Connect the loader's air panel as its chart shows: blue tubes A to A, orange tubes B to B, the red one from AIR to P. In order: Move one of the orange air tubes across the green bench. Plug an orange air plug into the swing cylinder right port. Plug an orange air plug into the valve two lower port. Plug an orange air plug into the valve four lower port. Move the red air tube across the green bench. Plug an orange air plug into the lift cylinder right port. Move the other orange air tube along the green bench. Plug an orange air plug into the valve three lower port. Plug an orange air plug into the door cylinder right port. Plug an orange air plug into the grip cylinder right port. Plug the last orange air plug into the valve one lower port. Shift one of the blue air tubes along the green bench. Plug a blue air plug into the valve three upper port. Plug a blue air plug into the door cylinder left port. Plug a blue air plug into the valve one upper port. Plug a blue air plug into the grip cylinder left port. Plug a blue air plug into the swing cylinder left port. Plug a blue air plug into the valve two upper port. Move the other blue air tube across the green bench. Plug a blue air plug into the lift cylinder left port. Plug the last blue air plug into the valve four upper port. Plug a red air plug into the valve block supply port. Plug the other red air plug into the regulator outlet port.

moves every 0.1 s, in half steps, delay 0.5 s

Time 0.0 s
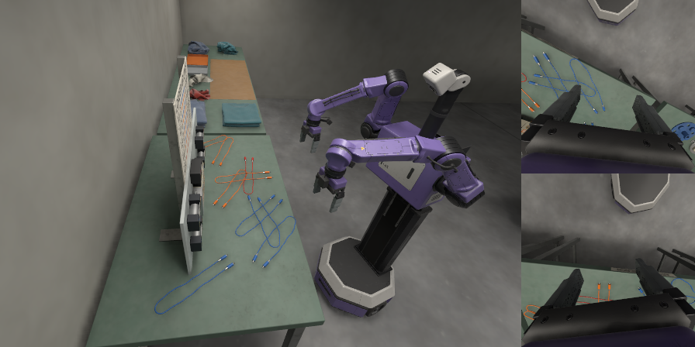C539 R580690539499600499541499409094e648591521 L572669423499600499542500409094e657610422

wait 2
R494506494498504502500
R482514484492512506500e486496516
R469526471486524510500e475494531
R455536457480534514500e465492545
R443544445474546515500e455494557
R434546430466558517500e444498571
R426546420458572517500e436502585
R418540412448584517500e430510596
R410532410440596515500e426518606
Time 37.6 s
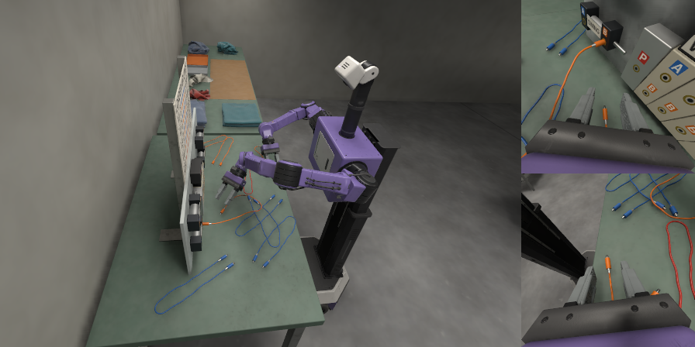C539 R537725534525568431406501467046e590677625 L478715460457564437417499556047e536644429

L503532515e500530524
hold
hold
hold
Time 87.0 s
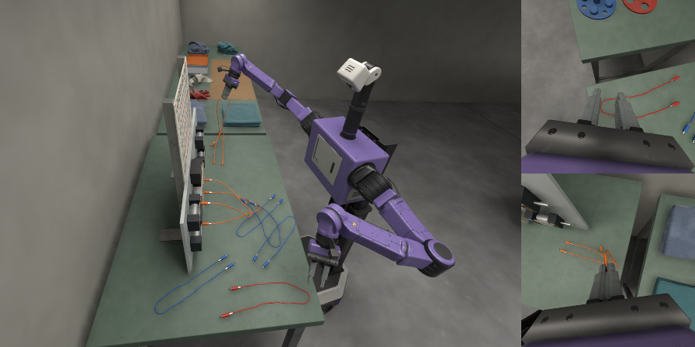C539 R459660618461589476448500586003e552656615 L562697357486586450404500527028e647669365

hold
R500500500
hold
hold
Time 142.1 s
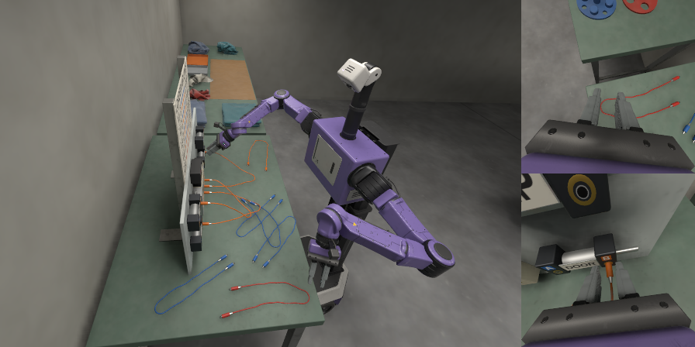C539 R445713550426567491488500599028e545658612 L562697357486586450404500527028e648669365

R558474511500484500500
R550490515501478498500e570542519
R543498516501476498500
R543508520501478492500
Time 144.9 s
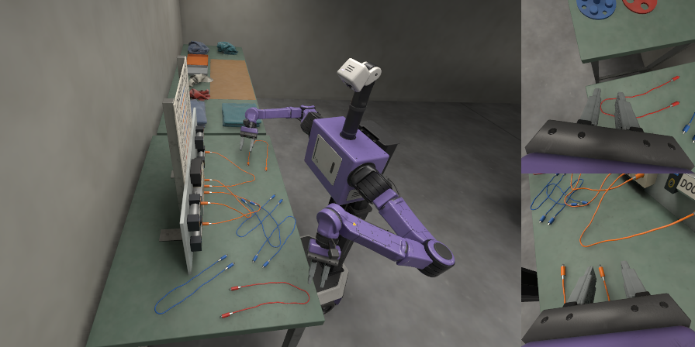C539 R497718560490568427401500514046e586678618 L562697357486586450404500527028e648669365

hold
hold
R500510489500500500482
R499520476
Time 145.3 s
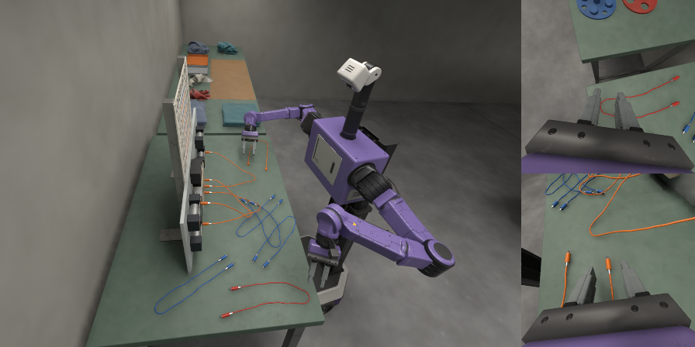C539 R501724561499567426400500502046e585677619 L562697357486586450404500527028e648669365

R499530465
R498536462
R500538470
R500534480500502500500
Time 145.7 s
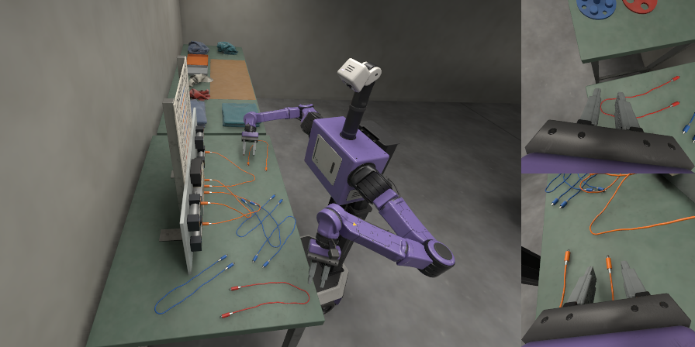C539 R501725560499568426400500502041e585677619 L562697357486586450404500527028e648669365

R501524492
R502512496500502500472
R501504498500500500500
hold
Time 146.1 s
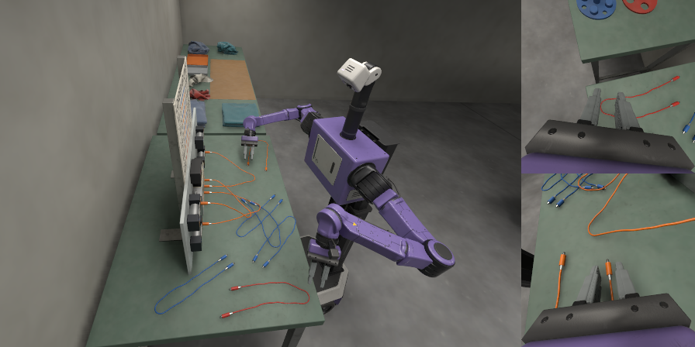C539 R501730555499567426400500501028e582678618 L562697357486586450404500527028e648669365

hold
hold
hold
R500498500
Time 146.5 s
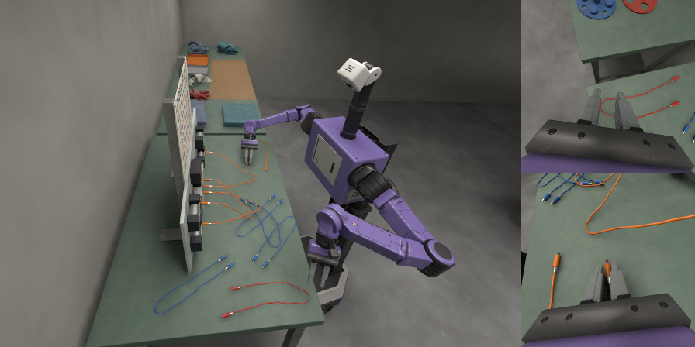C539 R501733554498567426400500502010e582678618 L562697357486586450404500527028e647669365

R500484500
R497462501500502500500
R490436498500508500500
R483418495500518500500
R476422494500524500500
R477438497500528500500
R482460501504528500500
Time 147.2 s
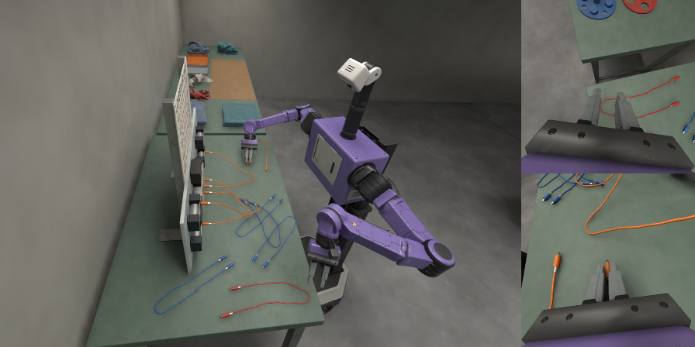C539 R501732554499567426400500502010e582678618 L562697357486586450404500527028e648669365

R489478506510530498500
R494486510514530497500
R495486511515530495500
R489480511517532496500
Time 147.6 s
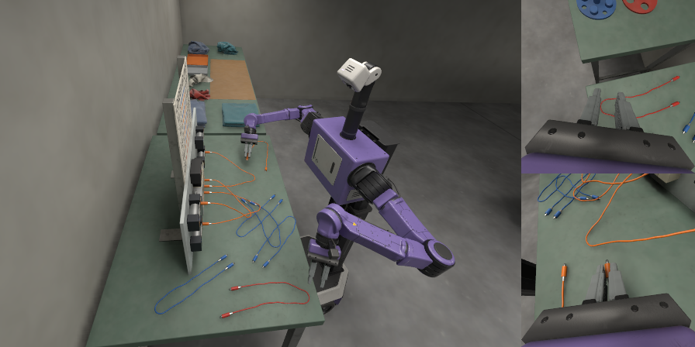C539 R498720553492568427401500512010e585679618 L562697357486586450404500527028e647669365

R483470510518540494500
R468450510519552491500
R455432509520564489500
R436410503515574489500
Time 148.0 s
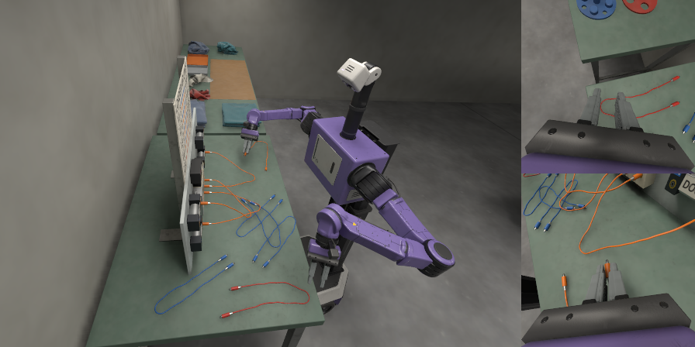C539 R496716555481572433404500528010e589679618 L562697357486586450404500527028e648669365

R421398497509580493500
R416400489500576500500
R420412484495566507500
R436432482493550512500
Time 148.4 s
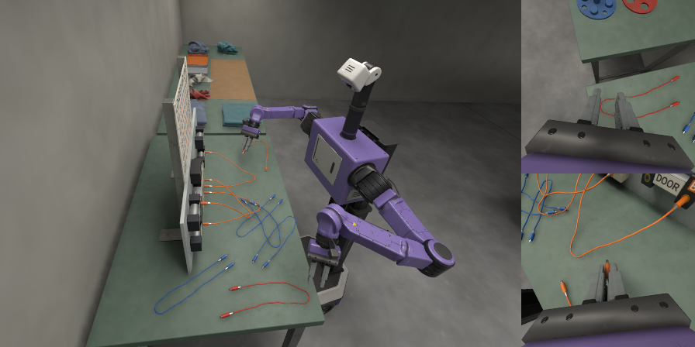C539 R492710557469579447414501551010e588677618 L562697357486586450404500527028e647669365

R450450484491538516500
R459466483490526520500
R462476482491520522500
R461484479490516524500
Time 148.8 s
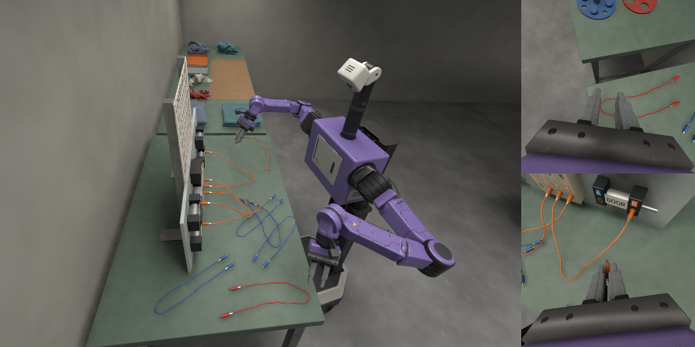C539 R480695558454583468443500582010e574671620 L562697357486586450404500527028e648669365

R462488477490516524500
R461486484493520517500
R459482489496524509500
R443480491500530504500
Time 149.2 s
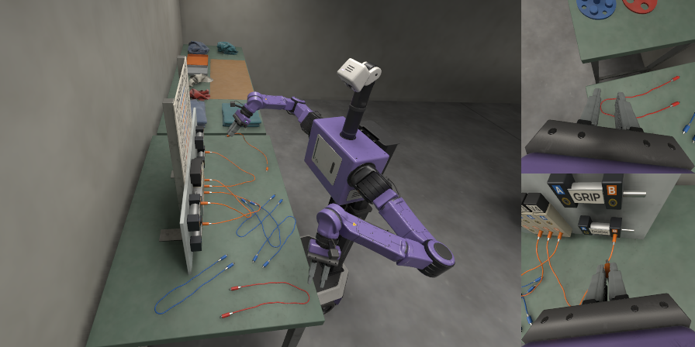C539 R471687555441577475461500592010e568669619 L562697357486586450404500527028e647669365

R430486490501532503500
R428496490500524500500
R438504492500514500500
R460506496
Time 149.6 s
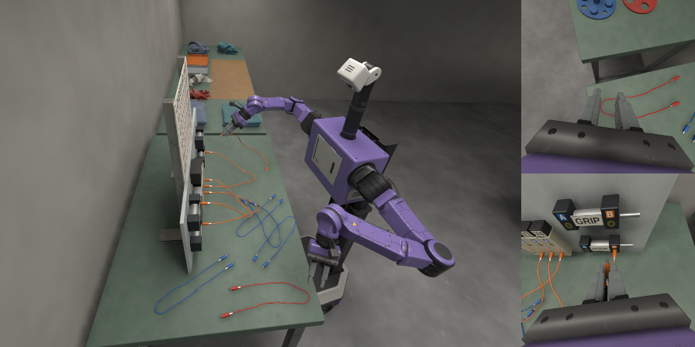C539 R465684552430568478471501596010e564667619 L562697357486586450404500527028e648669365

hold
hold
hold
hold
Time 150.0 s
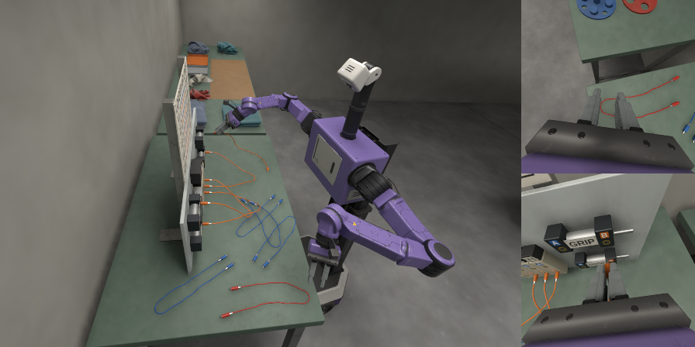C539 R454682551427568490486501599010e552660615 L562697357486586450404500527028e648669365

R490500498
R480500496
R476500494
R477500497
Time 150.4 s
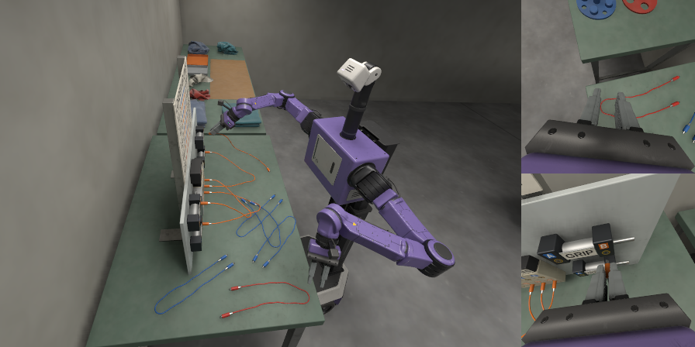C539 R450683551427568491488500599010e551659615 L562697357486586450404500527028e648669365

R478498495
R477498497
R476498496
R473498497
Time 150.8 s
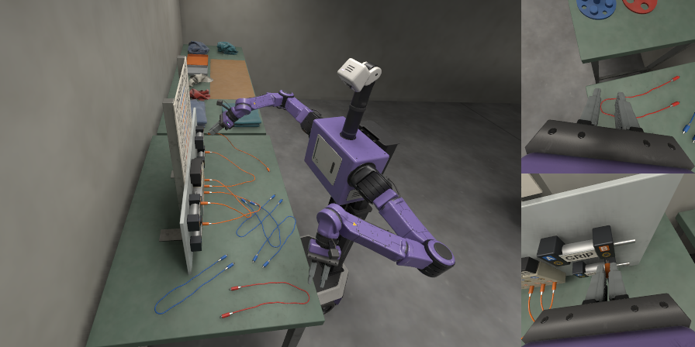C539 R448683551427568491488500599010e549657614 L562697357486586450404500527028e648669365

R476498496
R481500499
R494498500
R502498501
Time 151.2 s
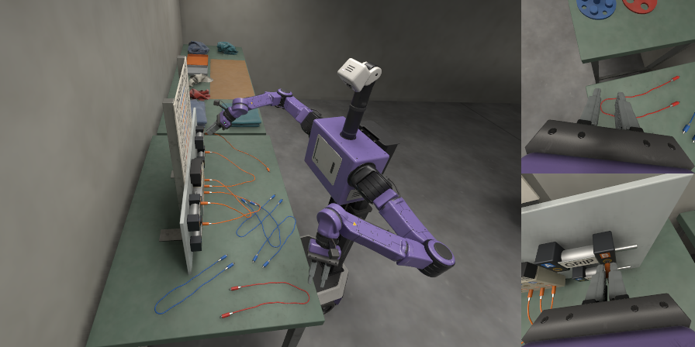C539 R445683550428568491488501599011e546656613 L562697357486585450404500527028e647669365

R504498502
hold
hold
R503498499
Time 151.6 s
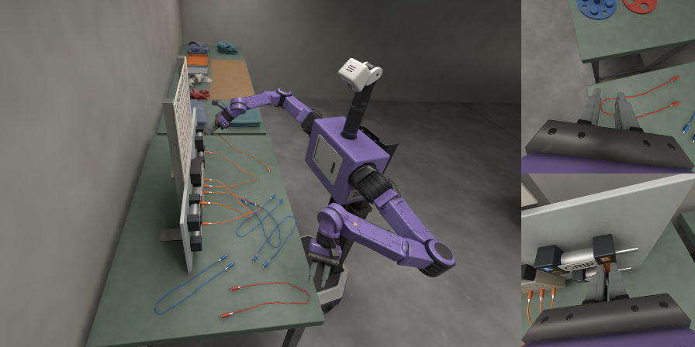C539 R444683550428569491488501599011e545655612 L562697357486585450404500527028e647669365

hold
hold
R503498499500500500518
hold
hold
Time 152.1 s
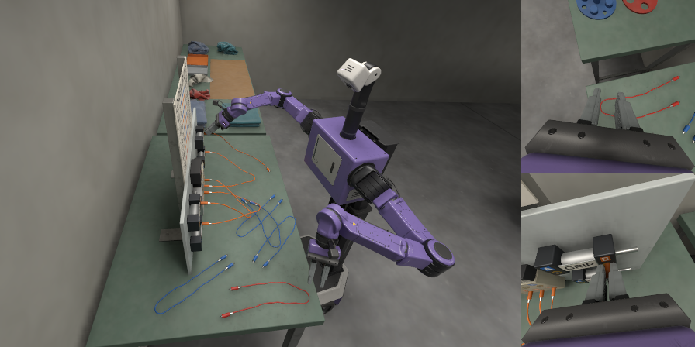C539 R444683550427568491488500599011e546656612 L562697357486586450404500527028e648669365

hold
R506494500
R516480502
R533466503
R550454506
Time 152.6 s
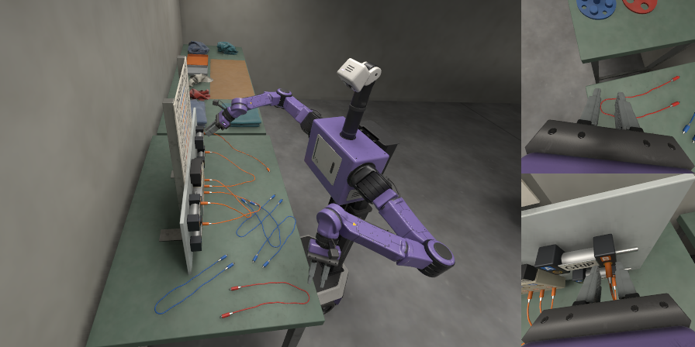C539 R445682550427568491488500599029e546656613 L562697357486586450404500527028e648669365

R559456505500498500500
R560468506500492500500
R557488504500484500500
R555506503500476500500
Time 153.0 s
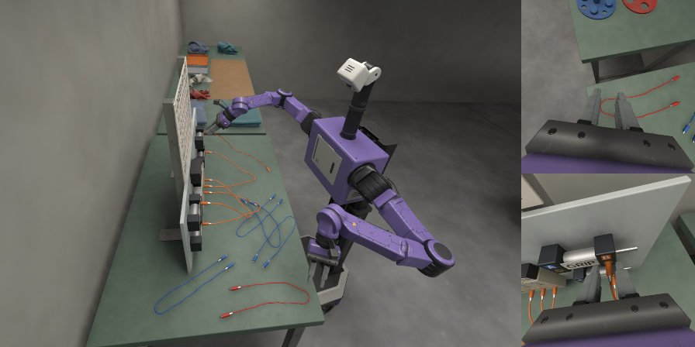C539 R447680550427568491488500599029e548656613 L562697357486586450404500527028e648669365

R548514500500470500500
R539510495500466500500
R534508492500466500500e541522511
R532510490500464500500
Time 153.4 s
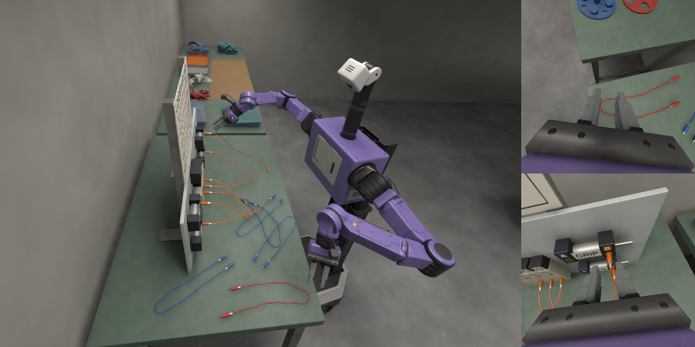C539 R456674551427567488484500599029e554660616 L562697357486586450404500527028e647669365

R541518489500460500500
R553528487499450502500
R571542486497440501518
R589560485497428501500
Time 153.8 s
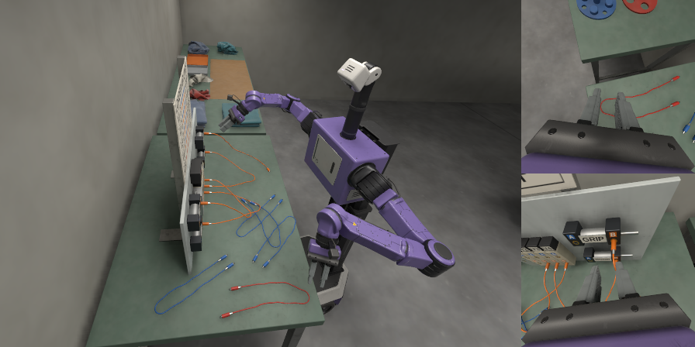C539 R463676550430567475467500594029e562666618 L562697357486586450404500527028e647669365

R604574485498420499500
R616582488498416499500
R624588493498412499500
R631594503498412499500
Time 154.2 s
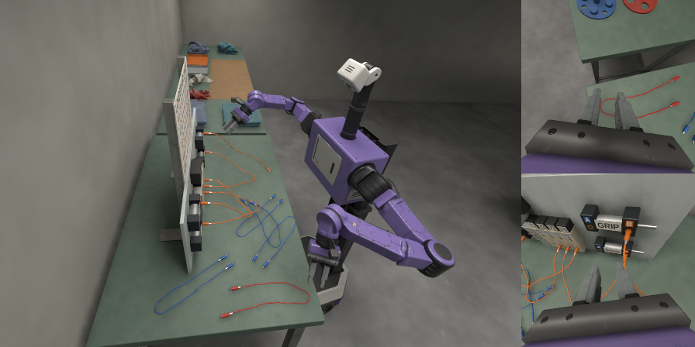C539 R471680548439567458443500582034e570671619 L562697357486586450404500527028e647669365

R629592508498414499500
R621584512501418498500
R604570515501428498500
R584556516501440498500
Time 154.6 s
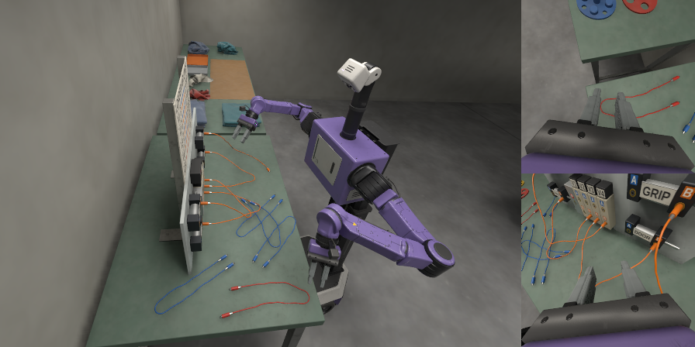C539 R489693544464567435413500549047e584678618 L562697357486586450404500527028e647669365

R564540518501452498500
R546528519501464498500
R535520519503472499500
R531520515503476499500
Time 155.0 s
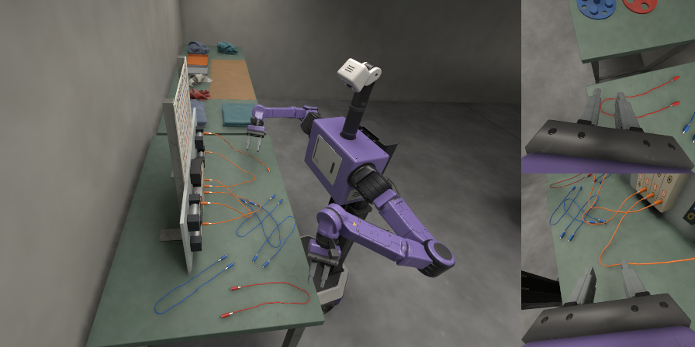C539 R510707545496567426400499505047e591678617 L562697357486586450404500527028e647669365

R533530509503474499500
R541546506501468498500
R540554504501470498500
R530554502501476498500
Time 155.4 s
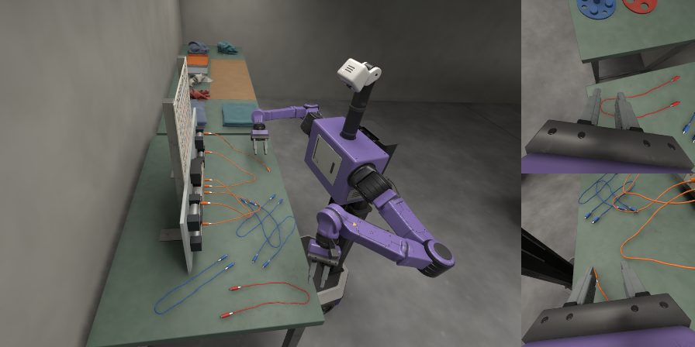C539 R518712547512567426401499484047e592676618 L562697357486586450404500527028e647669365

R517542501
R508526501
hold
hold
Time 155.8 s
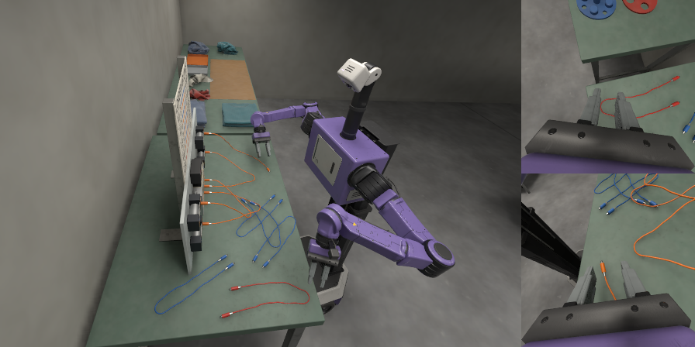C539 R525719548525567430406500466047e590673619 L562697357486586450404500527028e647669365

hold
R505510489500498500482
R511522479
R515532469
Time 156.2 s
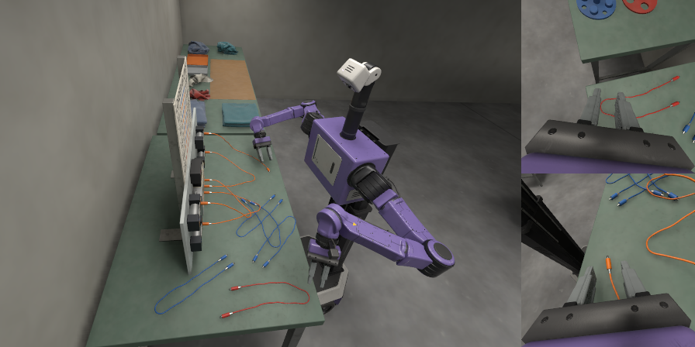C539 R528724549529567432408501461047e589672619 L562697357486586450404500527028e647669365

R518538468
R513536475
R510534482
R504522491
R502512496
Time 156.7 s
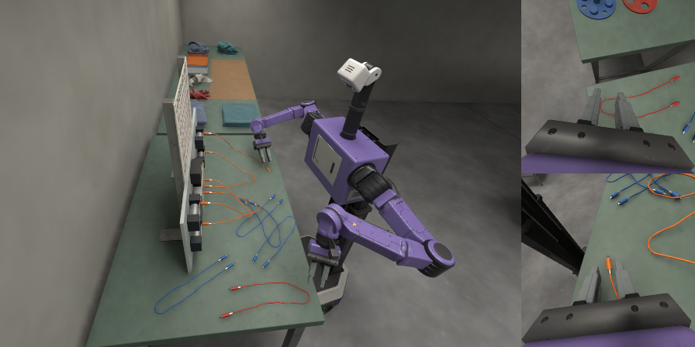C539 R529726547530567432408501460029e588673619 L562697357486586450404500527028e647669365

hold
hold
R500502500502500501472
hold
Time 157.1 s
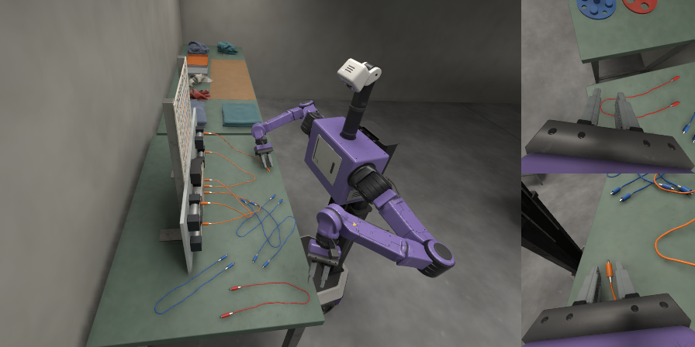C539 R531732542530567432408501460029e586673619 L562697357486586450404500527028e647669365

R500500500500500500500
hold
hold
hold
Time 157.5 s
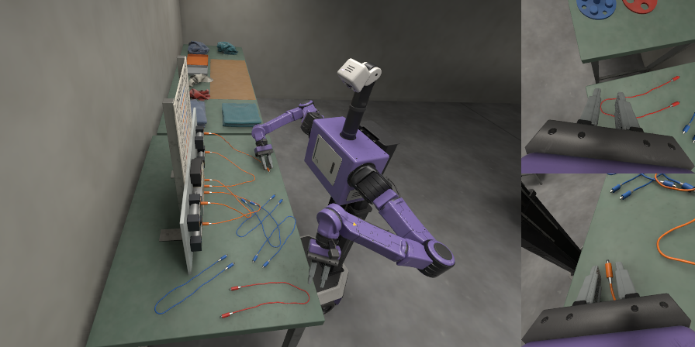C539 R531733542530567432408500460020e586673619 L562697357486586450404500527028e647669365

R500490500
R500472500
R494452493500504500500e511496500
R488438482500512500500e512498498
R478440469500520500500
R471452460500526500500
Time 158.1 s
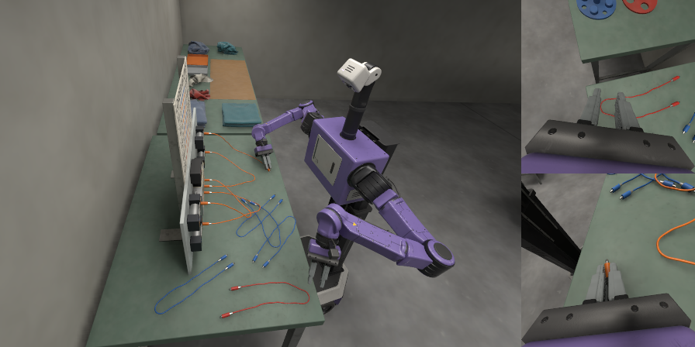C539 R531733542530567432408500460010e586673619 L562697357486586450404500527028e647669365

R467468460502524501500
R466480468507516503500
R463488476517506507500
R458490480525502508500
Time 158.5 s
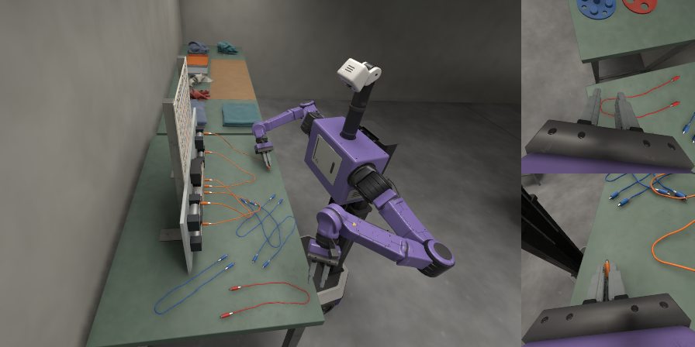C539 R530726541527568432407500463009e588673619 L562697357486586450404500527028e648669365

R453490478529504508500
R451490473527510507500
R458490471521512507500
R474494480
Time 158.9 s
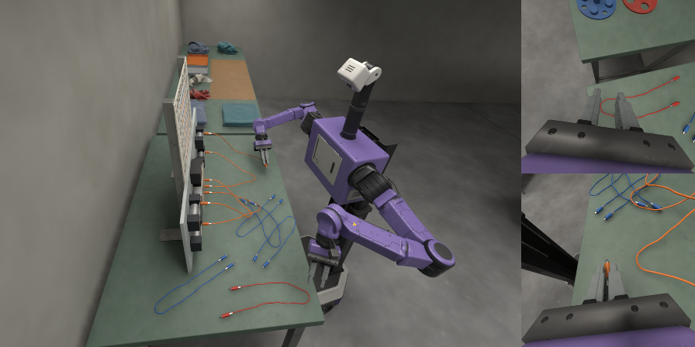C539 R524720535519570431403501474009e585674619 L562697357486586450404500527028e648669365

hold
hold
hold
hold
